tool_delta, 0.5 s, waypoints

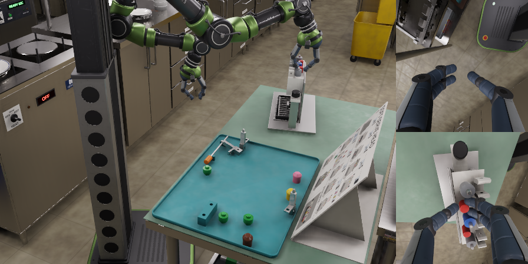R 396 655 1575, -11 99 2, -97 -12 22, 12, tips 0 -14 145, 12 13 146, -12 16 146. L -11 862 1752, 19 98 1, -98 19 -4, 20, tips 0 19 145, 12 -18 147, -12 -18 147. Base. Camera 1772, 0 51 86, 100 0 0

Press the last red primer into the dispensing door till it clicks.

R509506462500500501503t500498500i500504501m500500500 L500500500500500500501t500500500i500500500m500500500 B500500500
